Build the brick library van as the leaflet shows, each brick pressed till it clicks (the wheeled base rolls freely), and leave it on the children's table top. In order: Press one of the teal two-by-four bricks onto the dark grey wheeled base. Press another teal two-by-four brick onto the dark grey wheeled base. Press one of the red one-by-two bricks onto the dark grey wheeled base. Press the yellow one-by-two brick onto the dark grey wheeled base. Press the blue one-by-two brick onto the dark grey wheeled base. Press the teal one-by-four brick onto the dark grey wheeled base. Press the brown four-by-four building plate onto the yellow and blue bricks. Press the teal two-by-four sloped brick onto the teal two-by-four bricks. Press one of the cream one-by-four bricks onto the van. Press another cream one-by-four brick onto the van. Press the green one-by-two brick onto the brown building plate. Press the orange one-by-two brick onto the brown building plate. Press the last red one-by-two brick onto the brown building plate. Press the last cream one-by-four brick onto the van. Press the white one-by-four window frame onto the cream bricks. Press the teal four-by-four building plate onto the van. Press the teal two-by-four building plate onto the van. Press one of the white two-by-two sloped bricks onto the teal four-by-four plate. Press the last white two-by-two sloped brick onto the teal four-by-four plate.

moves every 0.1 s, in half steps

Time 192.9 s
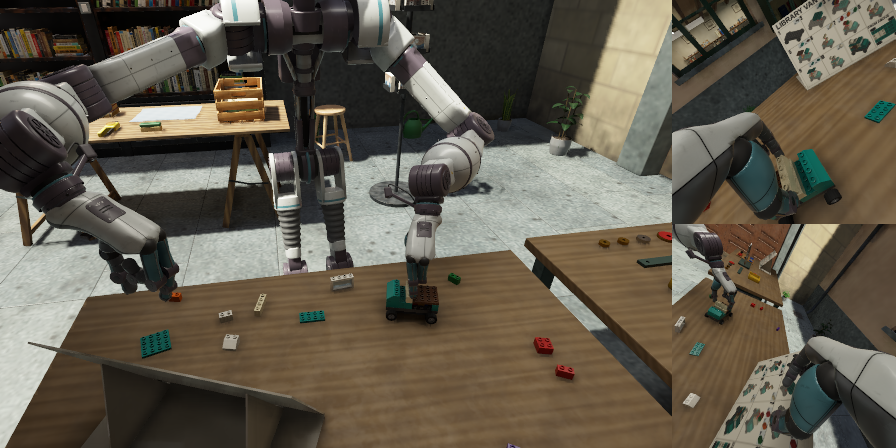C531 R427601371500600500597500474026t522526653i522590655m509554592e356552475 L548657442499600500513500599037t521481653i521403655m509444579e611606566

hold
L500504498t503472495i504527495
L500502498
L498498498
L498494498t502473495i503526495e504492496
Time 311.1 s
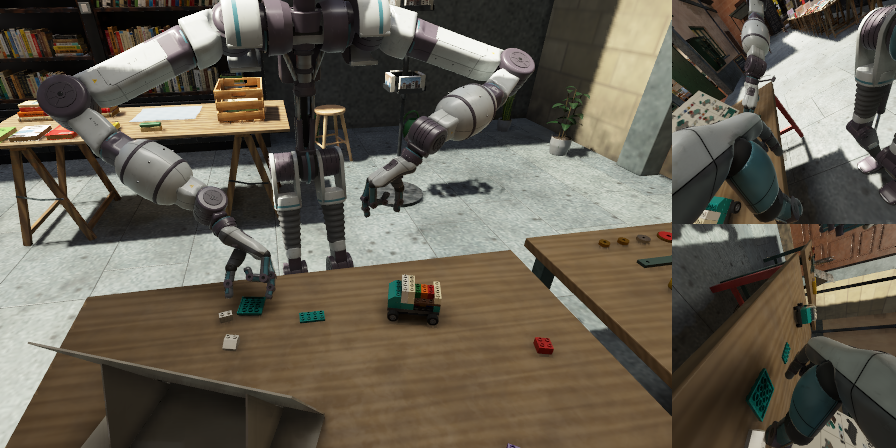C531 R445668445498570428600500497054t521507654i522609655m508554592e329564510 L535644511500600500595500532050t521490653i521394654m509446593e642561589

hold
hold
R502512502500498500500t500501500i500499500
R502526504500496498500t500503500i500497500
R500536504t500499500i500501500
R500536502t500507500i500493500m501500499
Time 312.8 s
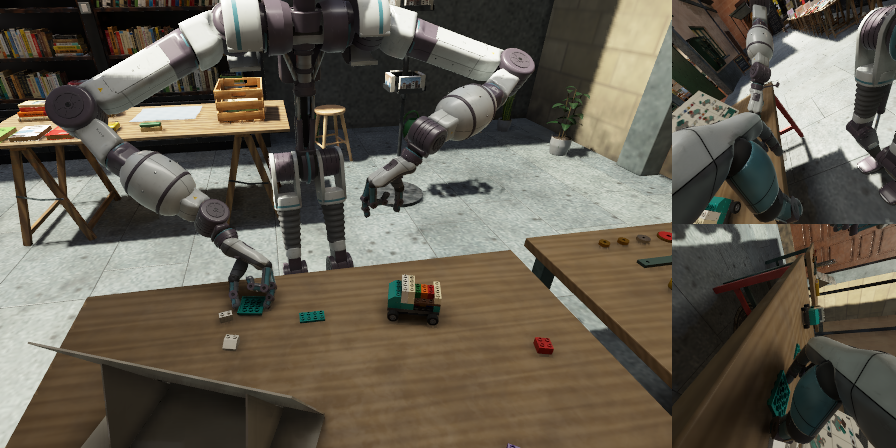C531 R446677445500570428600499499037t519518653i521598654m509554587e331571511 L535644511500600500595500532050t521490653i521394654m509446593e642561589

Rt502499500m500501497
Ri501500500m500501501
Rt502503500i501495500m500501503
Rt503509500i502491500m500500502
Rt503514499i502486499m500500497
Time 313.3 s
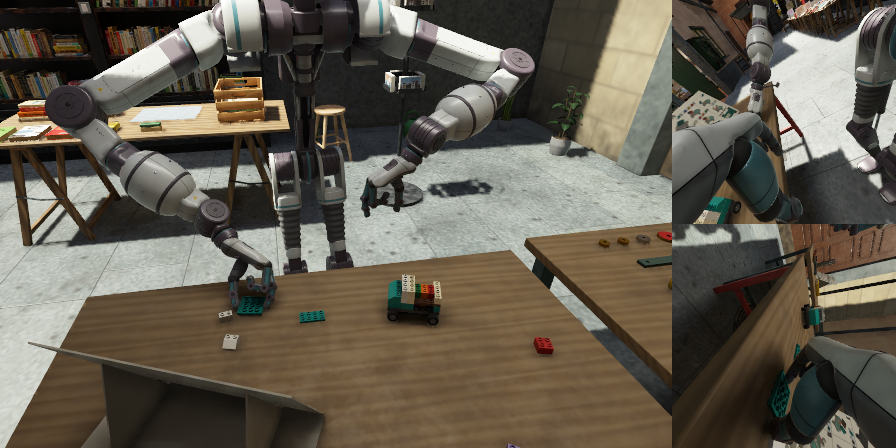C531 R446677445500570428600499499038t520517653i521598655m509554588e331571511 L535644511500600500595500532050t521490653i521394654m509446593e642561589

R498504500t503515499i502486499
Rt503515498i502485498m500500496
Rm500500496
hold
R500502500i502485498m500501497
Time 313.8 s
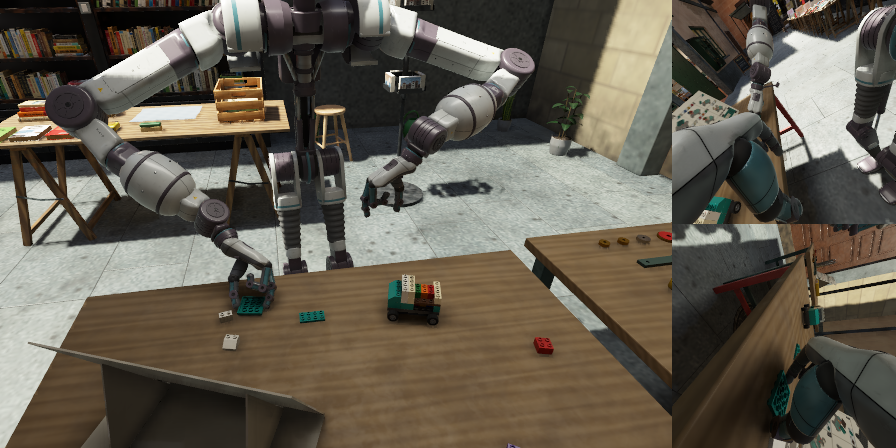C531 R446677445500570428600499499037t520518653i521597655m509554581e331571511 L535644511500600500595500532050t521490653i521394654m509446593e642561589

R500500500
hold
R500496500
R500494500
R500490498
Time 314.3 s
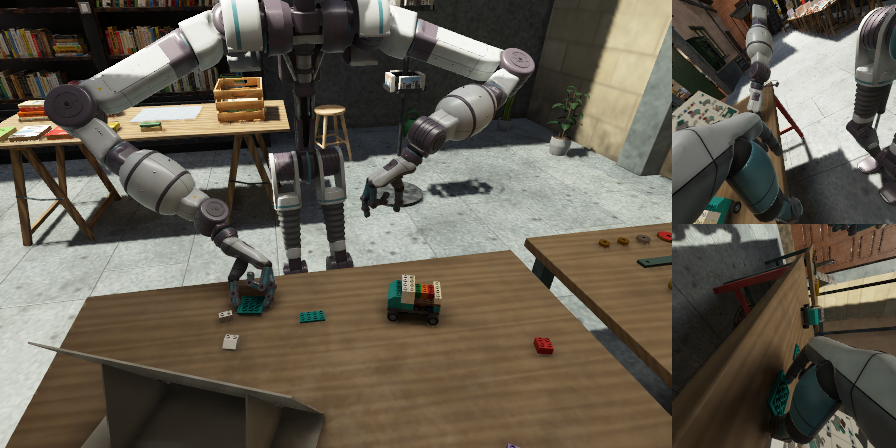C531 R446676445500570428600499499037t522518653i521596655m509555580e331570511 L535644511500600500595500532050t521490653i521394654m509446593e642561589

R500490498t500515498m500501499
R500486500
R500484500
R498484500
R498486500
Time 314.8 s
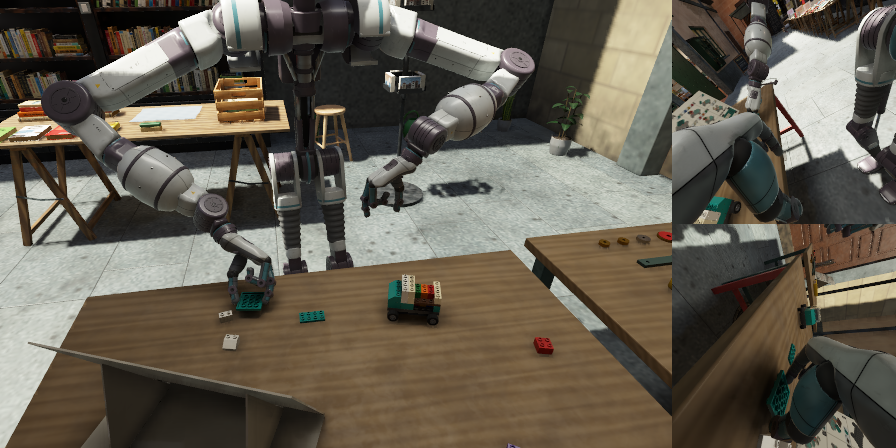C531 R446672445500570428600499499038t521518653i521596655m509556579e330568511 L535644511500600500595500532050t521490653i521394654m509446593e642561589

R498490500
R500494500
hold
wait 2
R500480502
R504462502502500500500
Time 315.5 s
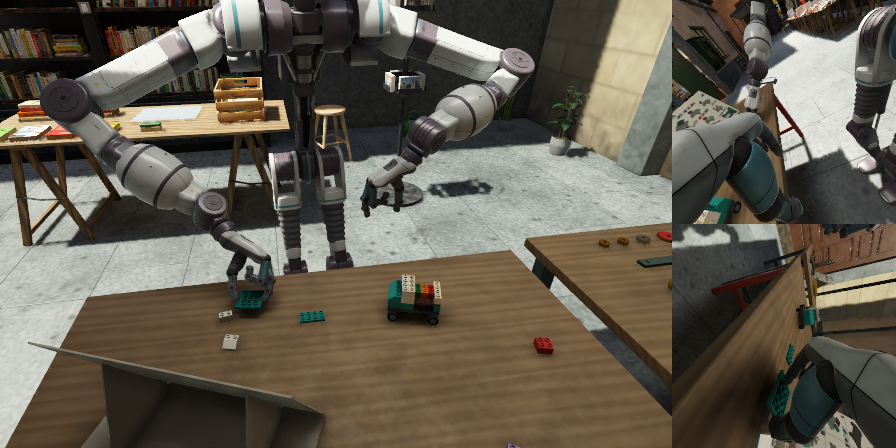C531 R445671445500570428600499499038t521518653i521596655m509556579e329566511 L535644511500600500595500532050t521490653i521394654m509446593e642561589

R516458503514500499500
R531468507528500501500
R542478506536500499500t499515498
R548486506540500500500e535460429
R548494506542500500500
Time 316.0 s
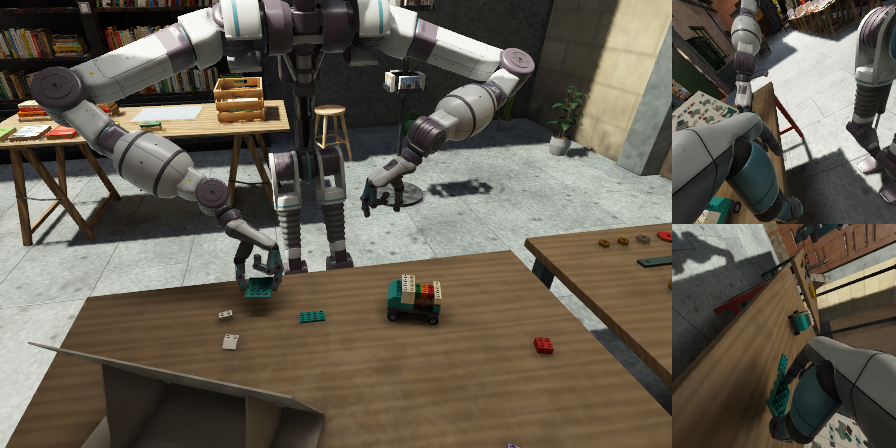C531 R453663448500583445600499499038t520518653i522596655m509556579e332558501 L535644511501600500595500532050t521490653i521394654m509446593e642561589

R550494507544500500500
R550494505544500500500
R548498504542500500500
R546498504540500500500
R546500504540500500500
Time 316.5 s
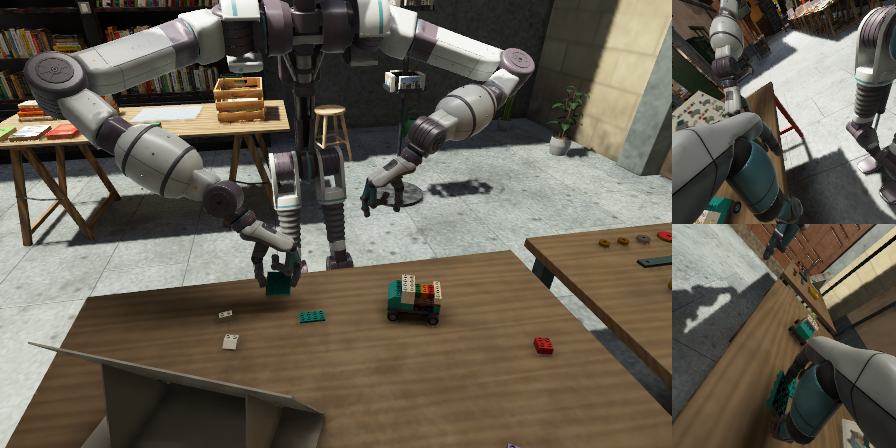C531 R464663450501596474600499499037t519519653i522596655m509556579e346547481 L535644511501600500595500532050t521490653i521394654m509446593e642562589

R540498504536500501500
R532500501530500501500e587426426
R524500500524502502500e569446448
R522500500522502502500
R524500502522500500500t502515499
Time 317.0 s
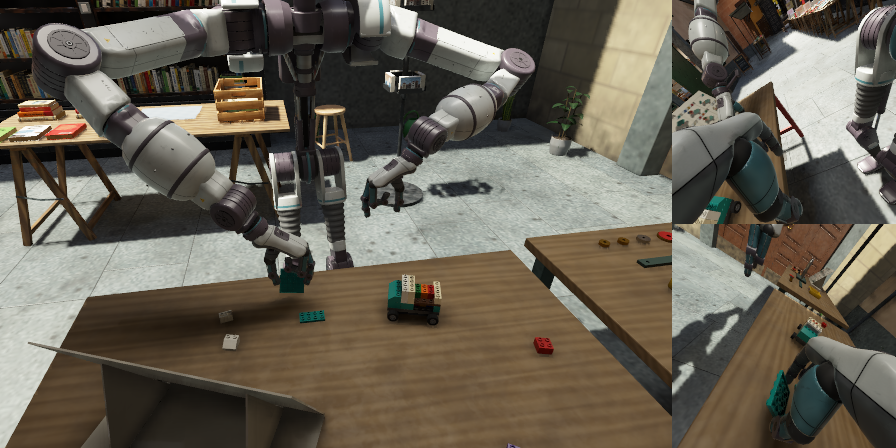C531 R473663452500600501600500498037t519519653i522596655m509556579e364533466 L536644511500600500595500532050t521490653i521394654m509446593e642561589

R534504505530500499500
R546508506542500500500
R558506505550500499500
R564506508554500499500e556578485
R564504508554502499500e566570482
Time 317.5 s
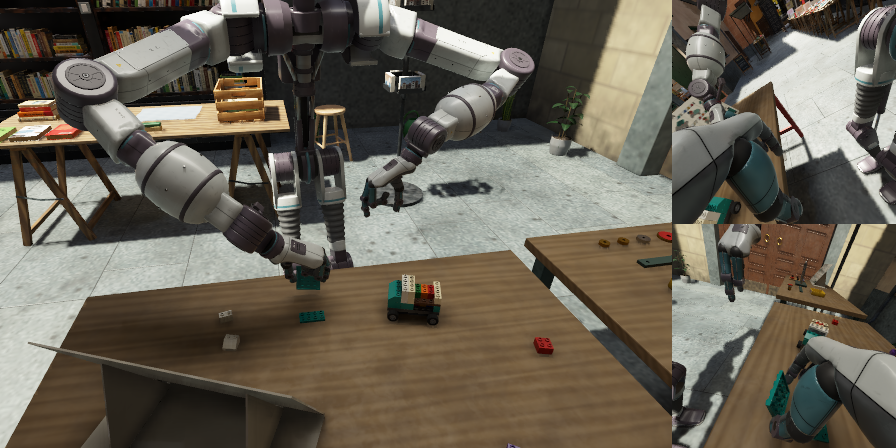C531 R483664455500595532600500498037t520519653i522596655m509556579e371551465 L535644511501600500595500532050t521490653i521394654m509446593e642561589

R562502508552502499500e572566483
R559504510552502499500t501497501i499504501m500499503
R559506510553500497500t500491501i498510502m500499511e577586497
R492500499494500499500e490492501
Rm500500508
